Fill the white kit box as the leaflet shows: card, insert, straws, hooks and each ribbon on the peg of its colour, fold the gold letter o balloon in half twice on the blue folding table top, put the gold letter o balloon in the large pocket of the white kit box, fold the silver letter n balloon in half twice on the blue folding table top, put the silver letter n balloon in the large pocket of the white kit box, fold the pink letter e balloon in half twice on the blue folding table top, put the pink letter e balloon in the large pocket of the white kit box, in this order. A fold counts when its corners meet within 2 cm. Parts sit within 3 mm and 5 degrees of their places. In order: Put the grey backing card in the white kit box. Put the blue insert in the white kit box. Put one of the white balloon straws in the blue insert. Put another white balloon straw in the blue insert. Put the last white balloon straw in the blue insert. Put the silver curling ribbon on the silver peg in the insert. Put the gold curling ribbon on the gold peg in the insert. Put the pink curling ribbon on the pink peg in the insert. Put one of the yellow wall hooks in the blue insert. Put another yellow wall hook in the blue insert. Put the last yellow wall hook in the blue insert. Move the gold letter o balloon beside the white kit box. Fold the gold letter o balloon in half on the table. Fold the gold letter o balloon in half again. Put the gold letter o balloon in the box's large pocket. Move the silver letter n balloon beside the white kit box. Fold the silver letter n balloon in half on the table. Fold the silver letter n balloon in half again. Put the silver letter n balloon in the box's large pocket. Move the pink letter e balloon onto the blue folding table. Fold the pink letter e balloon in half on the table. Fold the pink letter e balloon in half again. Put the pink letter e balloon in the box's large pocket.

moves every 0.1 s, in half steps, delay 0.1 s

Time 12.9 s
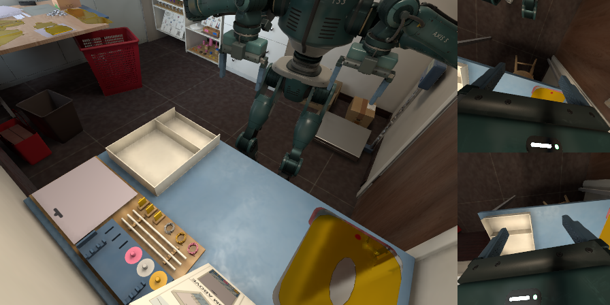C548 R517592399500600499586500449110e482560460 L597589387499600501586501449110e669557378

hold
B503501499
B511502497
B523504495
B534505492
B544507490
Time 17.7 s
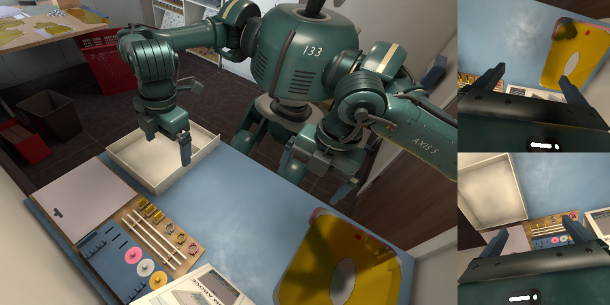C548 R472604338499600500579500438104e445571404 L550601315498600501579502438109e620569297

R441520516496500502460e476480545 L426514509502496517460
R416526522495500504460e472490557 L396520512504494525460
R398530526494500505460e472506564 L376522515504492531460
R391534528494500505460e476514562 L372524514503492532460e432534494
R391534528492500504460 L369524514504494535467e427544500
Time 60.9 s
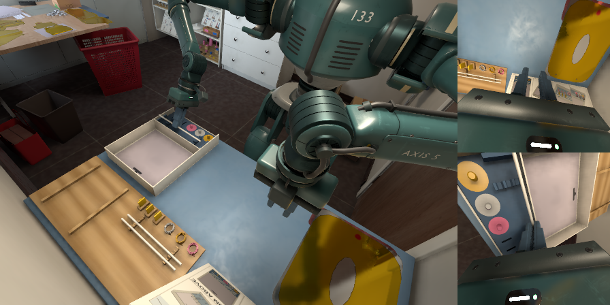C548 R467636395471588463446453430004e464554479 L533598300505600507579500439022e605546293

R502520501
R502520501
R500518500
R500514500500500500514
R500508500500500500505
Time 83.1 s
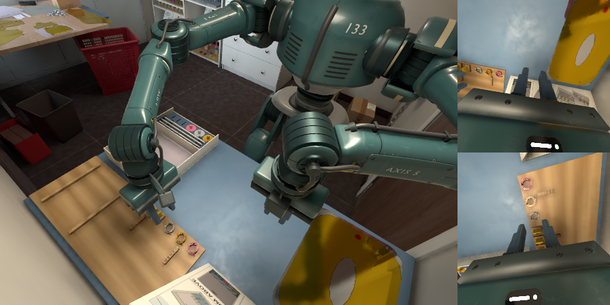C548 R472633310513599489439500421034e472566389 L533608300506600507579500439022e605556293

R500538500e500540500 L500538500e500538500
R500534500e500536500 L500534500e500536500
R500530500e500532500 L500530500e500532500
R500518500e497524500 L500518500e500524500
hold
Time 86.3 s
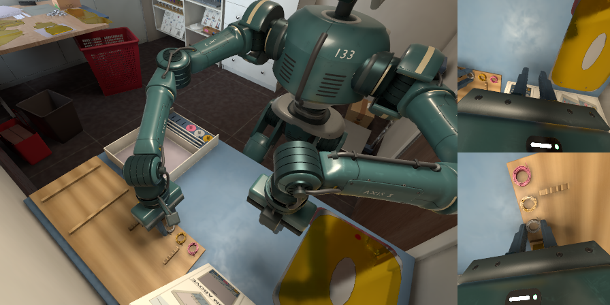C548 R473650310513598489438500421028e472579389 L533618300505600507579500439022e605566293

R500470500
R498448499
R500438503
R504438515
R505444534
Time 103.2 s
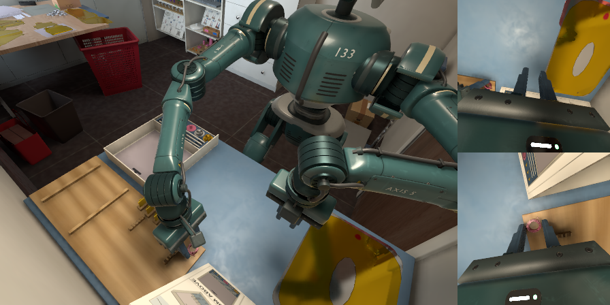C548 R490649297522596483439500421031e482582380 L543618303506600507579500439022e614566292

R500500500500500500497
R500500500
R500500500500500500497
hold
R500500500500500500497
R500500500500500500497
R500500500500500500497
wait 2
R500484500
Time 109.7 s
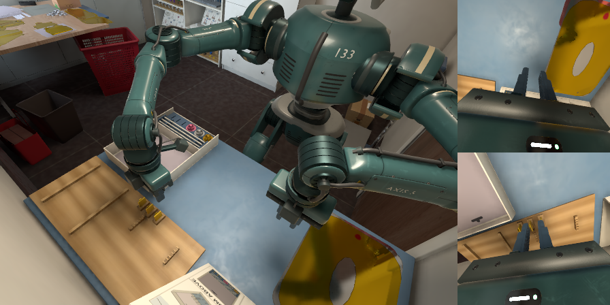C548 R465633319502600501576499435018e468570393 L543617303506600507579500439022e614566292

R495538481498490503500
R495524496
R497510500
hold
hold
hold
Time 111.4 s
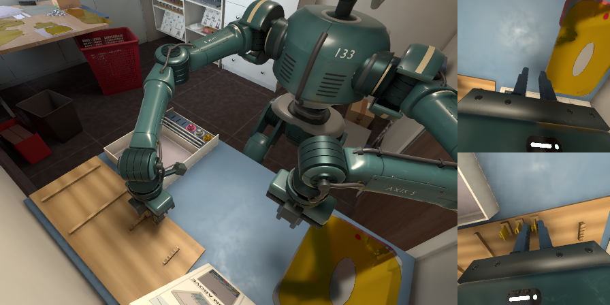C548 R464646317500600500579501439010e471577390 L543617303506600507579500439022e614566292

hold
hold
hold
R500486500
R500468500
R500448500
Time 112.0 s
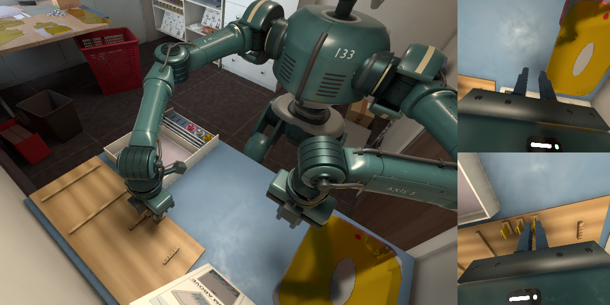C548 R464643317500600500579501439008e471575390 L543617303506600507579500439022e614566292

R501438506
R501442528504500501500
R500456556506500502500
R505476586509500502500e457470563
R508492609513502502500
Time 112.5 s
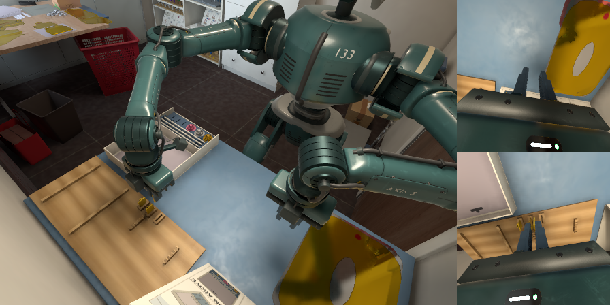C548 R465630328498600504579504439008e463567400 L542617303506600507579500439022e614566292

R508500619515502504500
R507502620515502504500
R507502620515502504500
R507502620515502504500
R507500620516500502500
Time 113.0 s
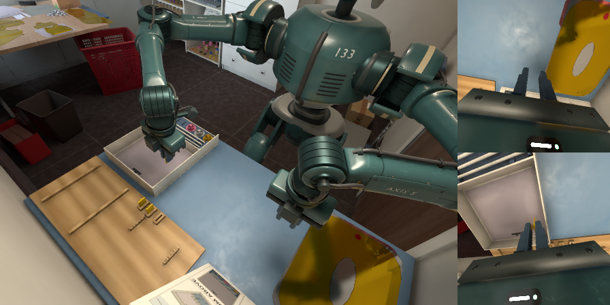C548 R467629360494599516578515439008e454564424 L543617303506600507579500439022e614566292

R507500620516500502500
R507502620515502504500
R508502619515502504500e499498587
R508500619515502504500e506498585
R507502616515502504500
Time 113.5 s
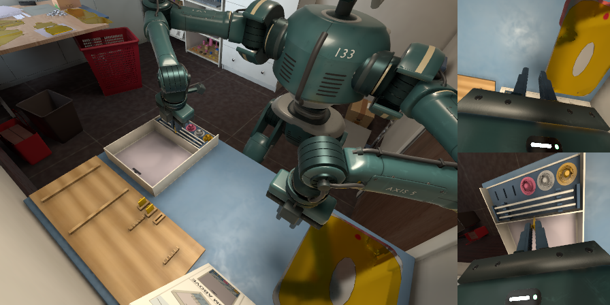C548 R469629393491595528576525440008e453564448 L543618303506600507579500439022e614566292

R506514598512500504500
R504526574510500503500
R501534541
R501534516
R502520504
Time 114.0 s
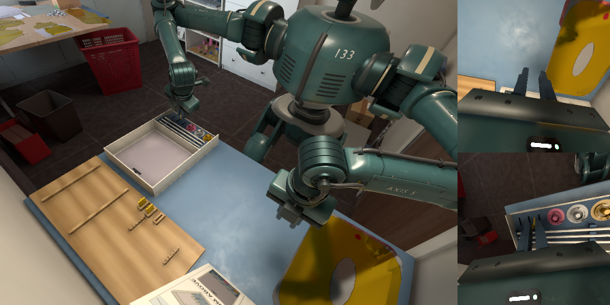C548 R470636410489593535576531442008e456567460 L543617303506600507580500439022e614566292

hold
R500502500
hold
hold
hold
R501508498500502500500
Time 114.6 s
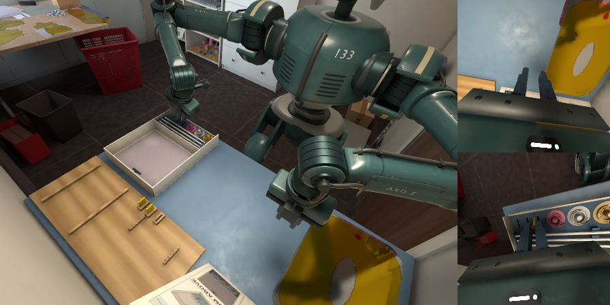C548 R471637410489593535576531442008e456568460 L543617303506600507579500439022e614566292

R502516497
R501516498
R500510500
R500506500
R500502497
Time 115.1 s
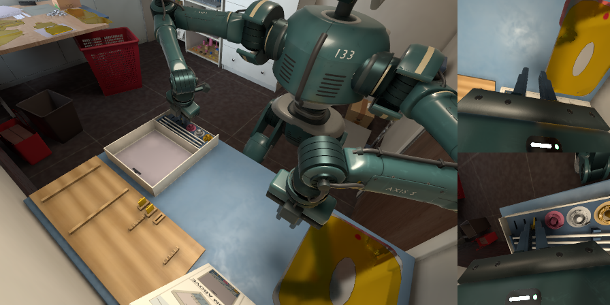C548 R471640410489593535575531441008e455569459 L543617303506600507579500439022e614566292

R501504496
hold
R501502496
hold
R498500496497500498500
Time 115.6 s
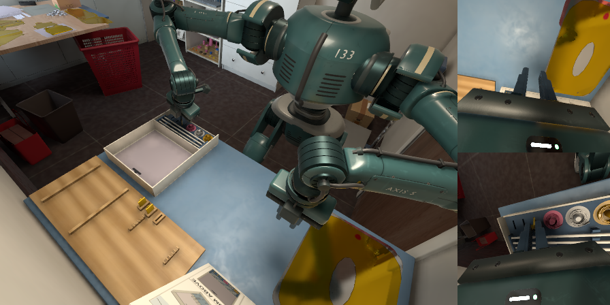C548 R471641409489593535575531442008e455569458 L542618303506600507579500439022e614566292

R496500495494500495500
R496500499483498490500
R496502505471498488500
R498502506466498489500
R499502504466498492500
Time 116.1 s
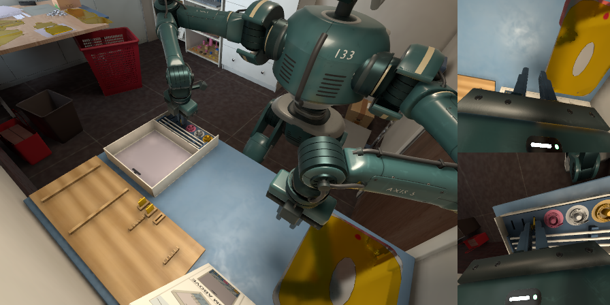C548 R470641409496598519577515439008e460570472 L543617303506600507579500439022e614566292

R499504504472498494500
R499506504480498497500
R500508503488500499500
R502510501
R502508501
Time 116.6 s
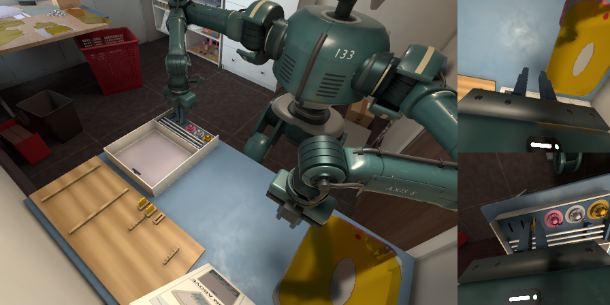C548 R470642410500600500579500438008e466571483 L543617303506600507579500439022e614566292

R499506502
hold
R500502500
hold
hold
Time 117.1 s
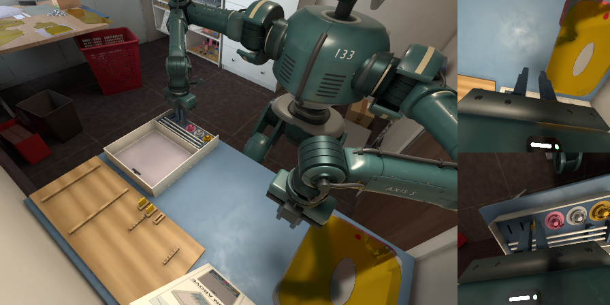C548 R470643410500600500579500438008e466571483 L543617303506600507579500439022e614566292

R500500500500500500514
R500500500500500500507
hold
hold
hold
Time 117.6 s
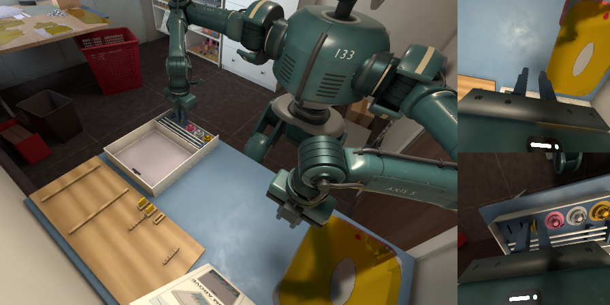C548 R470643410500600500579500438015e466571483 L543617303506600507579500439022e614566292

hold
R500484500
R500464500
R499448492
R497444478500500500503
R493458447
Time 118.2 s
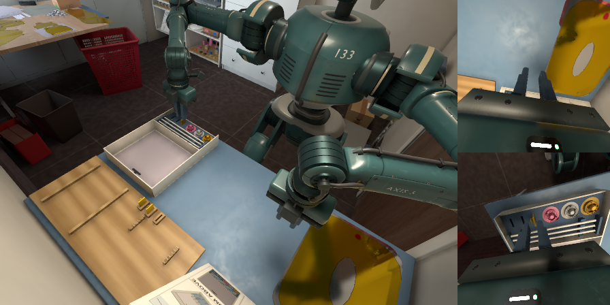C548 R470633408500600500579500438018e466570482 L543617303506600507579500439022e614566292

R488476413e452476408
R484490392e449474386
R484498385e459480376
R485502384500500500500e471484380
R485500381
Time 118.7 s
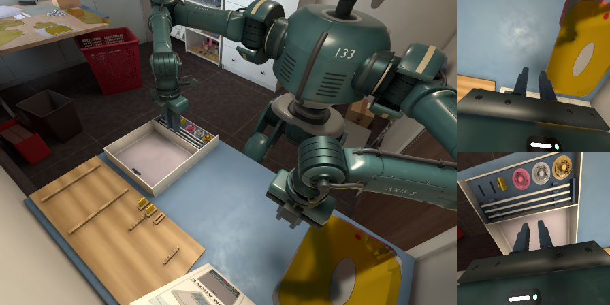C548 R466630379500600501579500438018e454564452 L543618303506600507579500439022e614566292

R484500382
R484502382
R484502382
R484500382
R484500382
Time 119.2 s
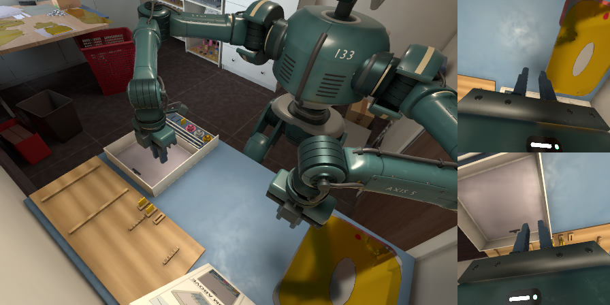C548 R461630347500600501579500438018e455564420 L543617303506600507579500439022e614566292

R483504387
R485518398
R487530412
R491538448
R495538481
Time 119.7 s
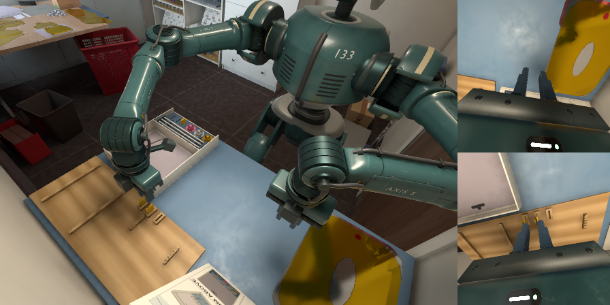C548 R458635322500600501579500438018e467570395 L543618303506600507579500439022e614566292

R494524498
hold
hold
hold
hold
R502514501500498500500
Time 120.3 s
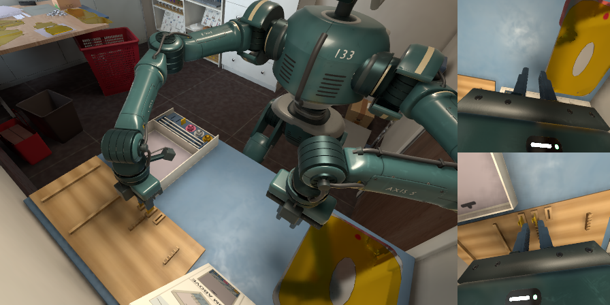C548 R458638321500600500579500438018e467571394 L543617303506600507579500439022e614566292

R502530501
R502536501
R502532501
R500520500
hold
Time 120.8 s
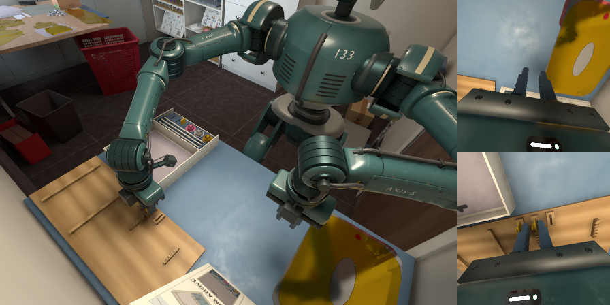C548 R458646322500600501579501439018e468575394 L543617303506600507579500439022e614566292

hold
R501500498500500500482
hold
hold
R499500502
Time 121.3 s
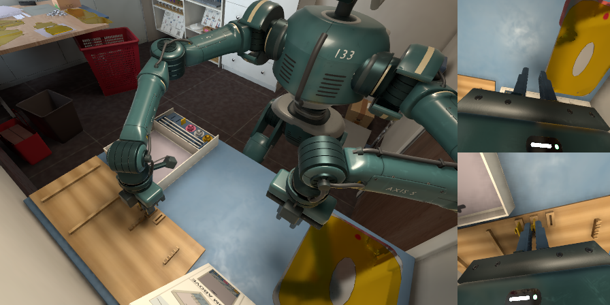C548 R458646321500600500579500439008e468575394 L543617303506600507579500439022e614566292

hold
hold
R500484500e499486502
R500466500e496476505
R500450503e494468508
R500440507e489470514
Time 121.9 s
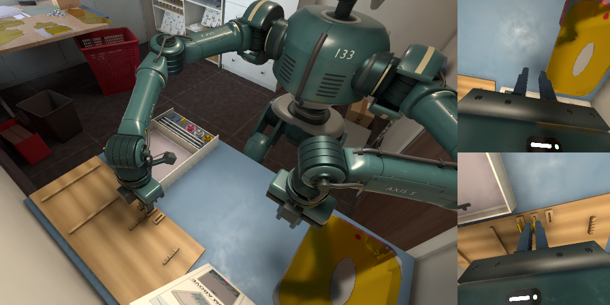C548 R458640322500600500579501439008e467571395 L543617303506600507579500439022e614566292

R502442527503500500500e483464530
R504456554506500502500e472468547
R504474584510500503500
R506492608513502502500
R508502619515502504500
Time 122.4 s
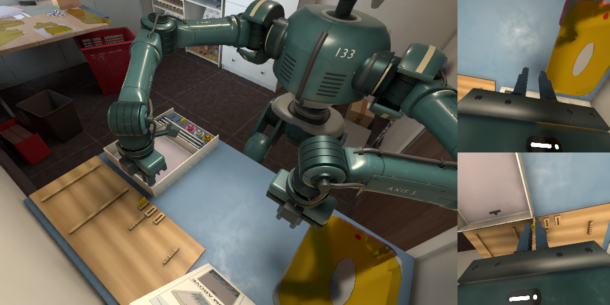C548 R459630339497600506579506439008e459563409 L543617303506600507579500439022e614566292

R508502622515502504500
R508500619515502504500
R508500622515502504500
R509502620515502504500
R508502619515500504500e496492585
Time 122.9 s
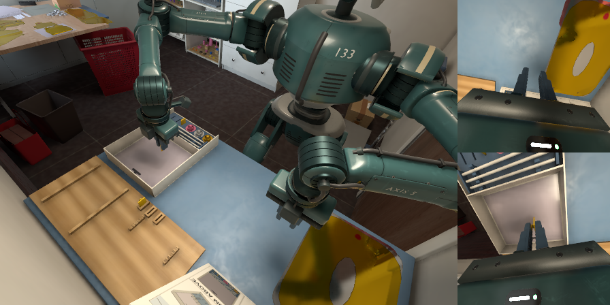C548 R462630372493598518577517439008e453562434 L543617303506600507579500439022e614566292

R508500619515500504500e501496588
R508500619515502504500e505506589
R508500619515502504500
R509504614515502504500
R506516595513502502500
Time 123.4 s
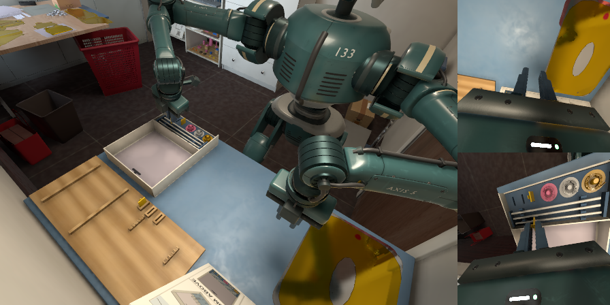C548 R464630404490595530576527441008e455564459 L543617303505600507579500439022e614565292

R505530569509500502500
R503536540506500502500
R501534516
R500520503
R500506500
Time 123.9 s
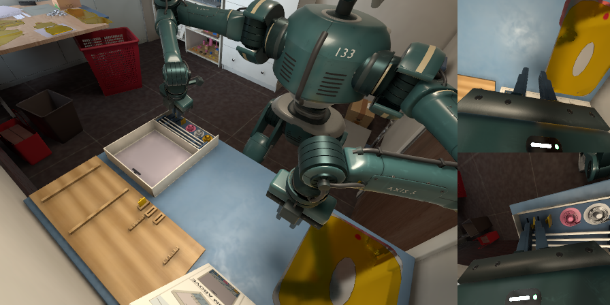C548 R465638414489593535575531442008e457567466 L543618303506600507580500439022e614565292

hold
hold
R500506497
R501514496500502500500
R500514497
R500510500
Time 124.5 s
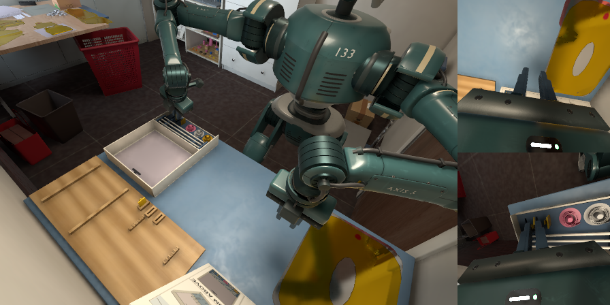C548 R465639414489593535575531441008e457567464 L543617303506600507579500439022e614565292

R500506500
hold
R501504498
R502504497
R502504497
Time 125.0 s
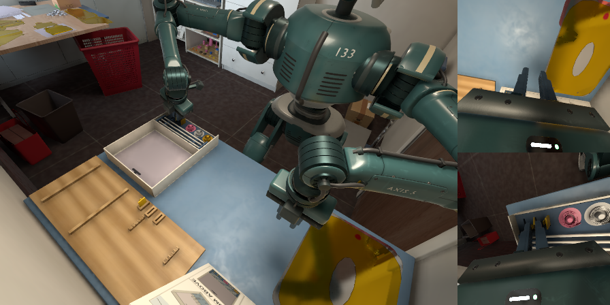C548 R465640413488593535575531441008e457567464 L543617303505600507579500439022e614565292

R501504496500500497500
R498502496496500495500
R495498496492500494500
R496500499482498491500
R498502503471496488500
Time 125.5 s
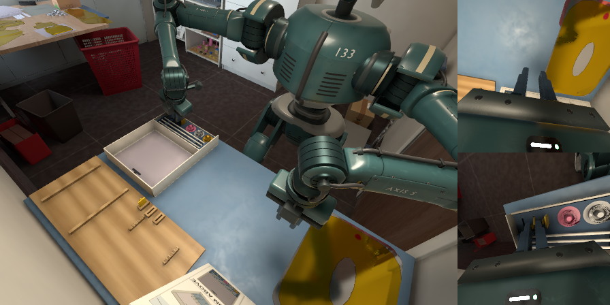C548 R465641412492595531576525440008e458568468 L543617303506600507579500439022e614565292

R498502506466496489500
R498502506466498492500
R499504504474500495500
R499504504480500497500
R500506503
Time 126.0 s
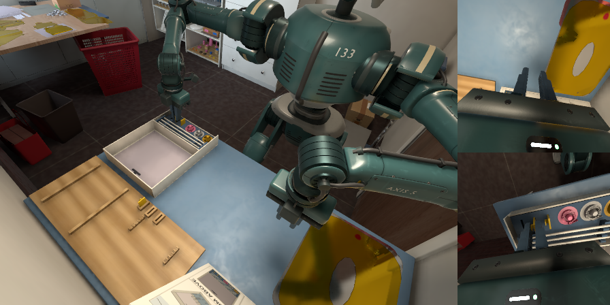C548 R464642414499600503578502438008e468570486 L543617303505600507579500439022e614565292

R502508501
R500510500
R500508500498500499500
hold
hold
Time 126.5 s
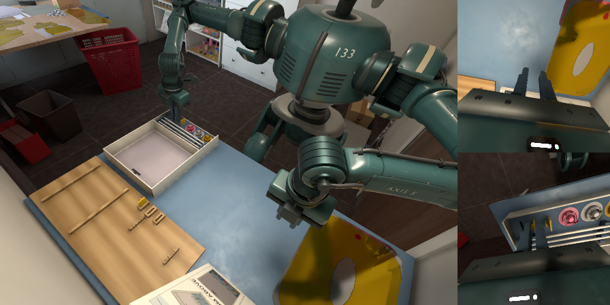C548 R464643414500600499579499438008e469571487 L543617303506600507579500439022e614565292

hold
R500500500500500500514
R500500500500500500507
hold
hold
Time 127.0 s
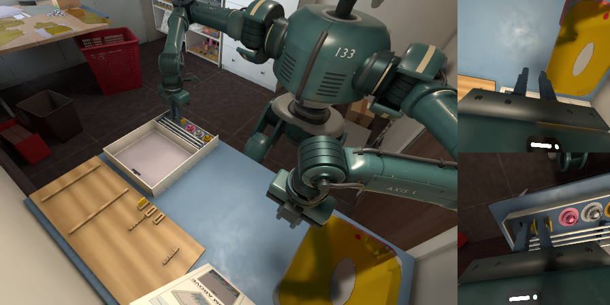C548 R464643414500600499579499438015e469571487 L543617303506600507579500439022e614565292

hold
hold
R500484500
R498466499
R498450493
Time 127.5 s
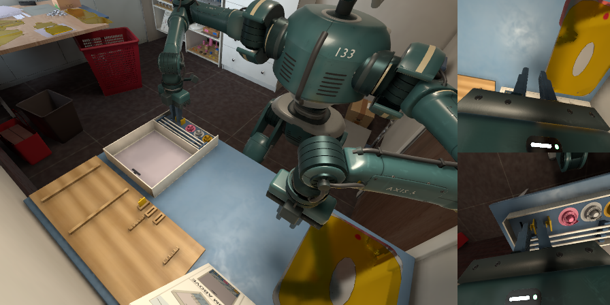C548 R464641414500600499579499438015e469571488 L542617303506600507579500439022e614565292

R497442480502500501503
R493456447
R488478413
R485492394e442472391 Le499500502
R484498385e451466380
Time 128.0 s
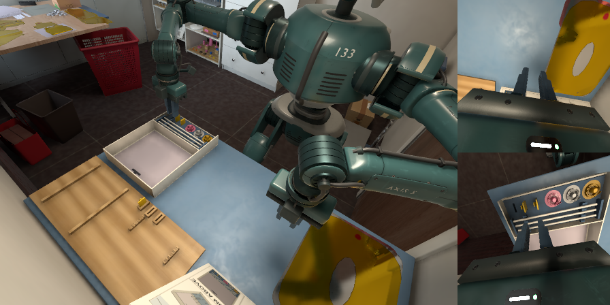C548 R462630400500600500579500438018e459566471 L542617303506600507579500439022e614565292

R483498384e463474384
R484500382e474484382
R484502385e485488381
R484502382e495492381
R485500384
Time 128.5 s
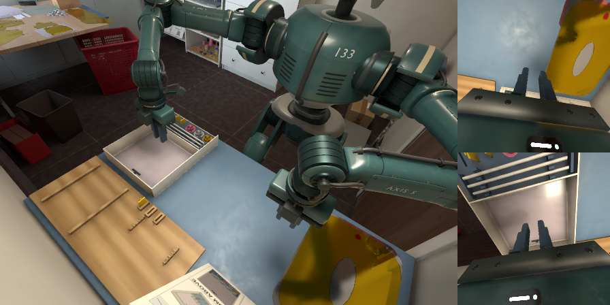C548 R458630367500600501579500438018e453561437 L542617303506600507579500439022e614566292

R484500385
R483500384
R483504384
R484516395499498502500
R487530415
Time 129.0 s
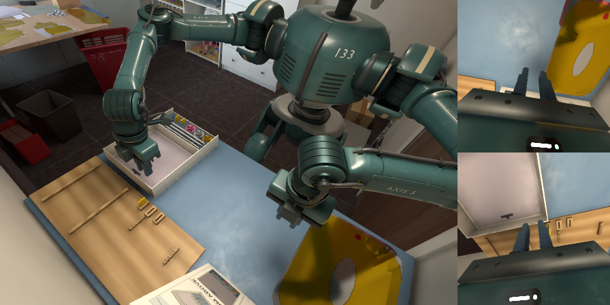C548 R453631336500600501579500438018e460564406 L543617303506600507579500439022e614566292

R490538450
R493538482
R497524498
hold
hold
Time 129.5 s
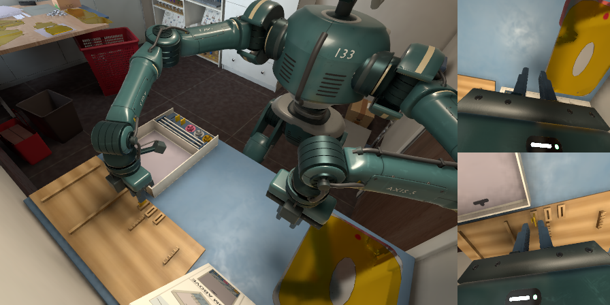C548 R452638326500600500579500439018e464569398 L542617303506600507579500439022e614566292

hold
R497500500
hold
R500508500
R500522503
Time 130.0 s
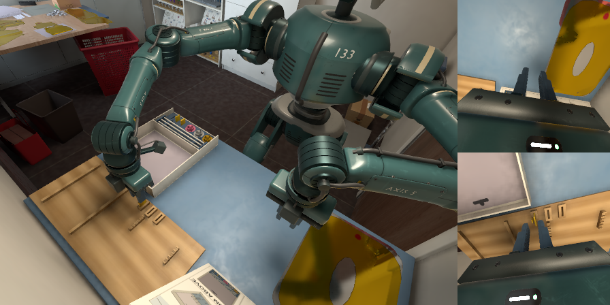C548 R452639326500600500579500439018e464569398 L543617303506600507579500439022e614566292

R499532502
R499536502
R500528500
hold
hold
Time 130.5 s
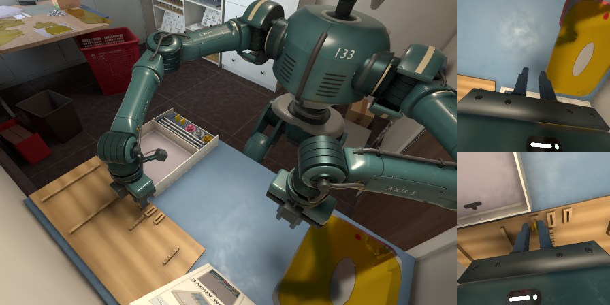C548 R452646327500600500579501439018e465573398 L543617303506600507579500439022e614566292

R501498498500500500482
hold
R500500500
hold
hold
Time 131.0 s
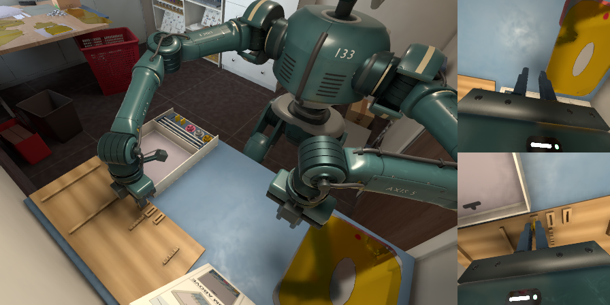C548 R452646326500600500579500439008e465573398 L543617303506600507579500439022e614566292

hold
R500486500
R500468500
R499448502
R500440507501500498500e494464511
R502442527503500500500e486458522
